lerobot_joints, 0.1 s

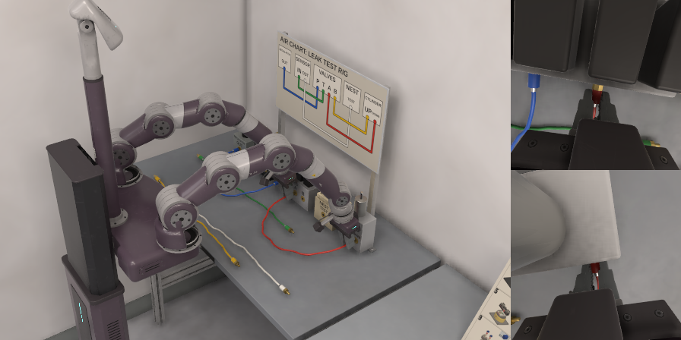R joints 16 55 11 74 9 26 -24, 590 -330 46, 26 0 -97, 0 -100 1, 13. L joints -22 57 12 65 -10 33 30, 588 -8 47, 25 0 -97, 0 -100 0, 13. Torso joints 756. Base. Camera -612 -1555 1438, 47 69 -55, 83 -56 0
{"right_j1.pos": 16.4, "right_j2.pos": 54.7, "right_j3.pos": 11.0, "right_j4.pos": 73.6, "right_j5.pos": 8.8, "right_j6.pos": 26.3, "right_j7.pos": -24.0, "right_grip.pos": 14, "left_j1.pos": -22.4, "left_j2.pos": 57.1, "left_j3.pos": 12.4, "left_j4.pos": 65.1, "left_j5.pos": -9.9, "left_j6.pos": 32.6, "left_j7.pos": 30.4, "left_grip.pos": 14, "t1.pos": 756.4, "forward.pos": 0.0, "left.pos": 0.0, "turn_left.pos": 0.0}

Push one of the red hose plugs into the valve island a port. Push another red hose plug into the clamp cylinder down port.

{"right_j1.pos": 16.1, "right_j2.pos": 56.8, "right_j3.pos": 9.8, "right_j4.pos": 70.6, "right_j5.pos": 8.3, "right_j6.pos": 27.8, "right_j7.pos": -23.0, "right_grip.pos": 0, "left_j1.pos": -21.9, "left_j2.pos": 59.5, "left_j3.pos": 10.9, "left_j4.pos": 62.0, "left_j5.pos": -9.5, "left_j6.pos": 34.2, "left_j7.pos": 29.6, "left_grip.pos": 0, "t1.pos": 756.4, "forward.pos": 0.1, "left.pos": 0.0, "turn_left.pos": 0.0}
